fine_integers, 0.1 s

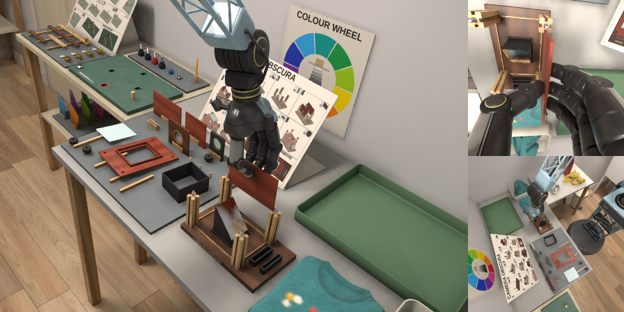R 669 -298 188, 10 -18 -98, 99 1 10, 0, tips 0 -12 175, 30 9 178, 0 9 177, -30 8 178. Camera 55 -749 768, 62 52 -59, 69 -72 10
66856,-29771,18822,20841,20778,-792,0,0,-1224,17525,3034,916,17794,0,886,17721,-3034,811,17780

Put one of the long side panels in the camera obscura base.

66828,-29863,18606,20967,20707,-687,0,0,1381,16122,3034,-610,17108,0,-395,17182,-3034,-879,16982
